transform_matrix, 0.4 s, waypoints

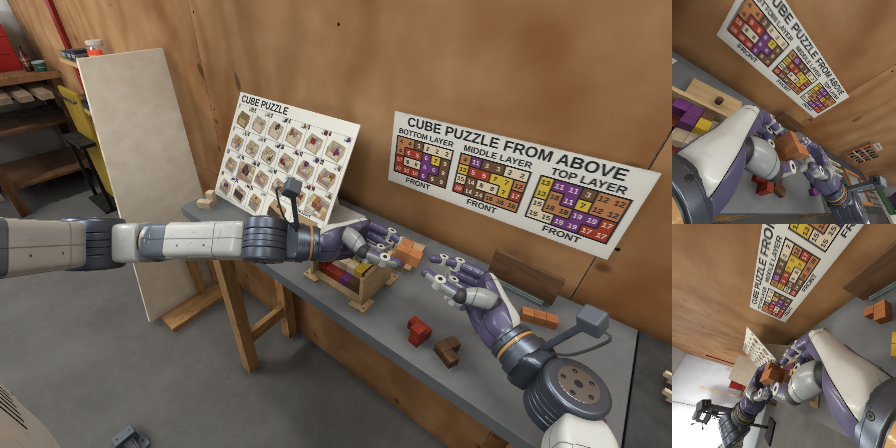R 591 -91 153, -18 96 19, 96 21 -15, 18, tips 15 23 124, 16 68 126, 6 44 67, -10 40 60, -22 40 55. L 585 -31 151, 18 -97 -14, -97 -20 13, 22, tips 15 -21 124, 15 -72 125, 7 -44 68, -10 -41 60, -21 -39 54. Camera 198 -224 516, 62 53 -59, 65 -76 0
right matrix: 0.189 0.964 -0.185 0.591 -0.153 0.215 0.965 -0.091 0.970 -0.154 0.188 0.153; gripper: 0.018; thumb: 0.015 0.023 0.124; index: 0.016 0.068 0.126; middle: 0.006 0.044 0.067; ring: -0.010 0.040 0.060; little: -0.022 0.040 0.055
left matrix: 0.150 -0.972 0.180 0.585 -0.110 -0.197 -0.974 -0.031 0.983 0.126 -0.136 0.151; gripper: 0.022; thumb: 0.015 -0.021 0.124; index: 0.015 -0.072 0.125; middle: 0.007 -0.044 0.068; ring: -0.010 -0.041 0.060; little: -0.021 -0.039 0.054

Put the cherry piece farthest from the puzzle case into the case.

right matrix: 0.071 0.970 -0.231 0.586 0.166 0.217 0.962 -0.142 0.984 -0.107 -0.146 0.151; gripper: 0.017; thumb: 0.015 0.024 0.124; index: 0.015 0.069 0.126; middle: 0.006 0.045 0.071; ring: -0.010 0.040 0.066; little: -0.022 0.040 0.058
left matrix: 0.148 -0.977 0.154 0.589 -0.229 -0.185 -0.956 -0.022 0.962 0.106 -0.251 0.150; gripper: 0.007; thumb: 0.016 -0.027 0.123; index: 0.015 -0.066 0.125; middle: 0.007 -0.044 0.066; ring: -0.010 -0.041 0.058; little: -0.021 -0.040 0.053
